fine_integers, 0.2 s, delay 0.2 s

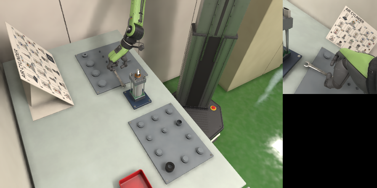R 242 -527 49, 1 1 -100, 50 -87 0, 14, tips 17 26 106, 17 67 108, 6 44 74, -10 40 66. Base. Camera 1082 -345 881, -64 -4 -77, -10 99 3
24214,-52653,4947,-30270,-8059,-272,1448,1681,2601,10631,1740,6746,10793,623,4352,7445,-982,4032,6623,0,0,0

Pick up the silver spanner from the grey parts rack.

24014,-52749,4927,-30254,-8059,-292,1417,1670,2575,10558,1663,6736,10716,620,4431,7411,-983,3963,6569,-1,0,187
